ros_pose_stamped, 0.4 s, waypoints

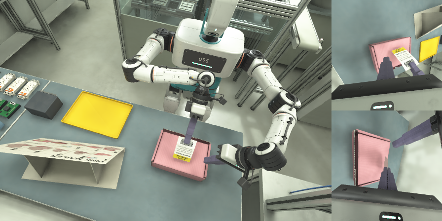R 535 15 1047, 64 -1 -77, 77 0 64, 0. L 586 114 1025, -9 -43 -90, -1 -90 44, 0. Base. Camera 837 -46 1701, -53 -8 -84, -27 96 8
right_pose: {position: {x: 0.5352, y: 0.0154, z: 1.0475}, orientation: {x: 0.667, y: 0.662, z: 0.239, w: 0.244}}
right_gripper: {position: 0.0001}
left_pose: {position: {x: 0.5856, y: 0.1143, z: 1.0255}, orientation: {x: 0.973, y: -0.016, z: -0.045, w: 0.224}}
left_gripper: {position: 0.0000}
base: {forward: 0.0000, left: 0.0000, turn_left: 0.000}

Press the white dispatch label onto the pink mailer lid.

right_pose: {position: {x: 0.5462, y: 0.0157, z: 1.0295}, orientation: {x: 0.666, y: 0.663, z: 0.241, w: 0.243}}
right_gripper: {position: 0.0000}
left_pose: {position: {x: 0.5861, y: 0.0925, z: 1.0174}, orientation: {x: 0.974, y: -0.011, z: -0.045, w: 0.221}}
base: {forward: 0.0000, left: -0.0001, turn_left: 0.000}
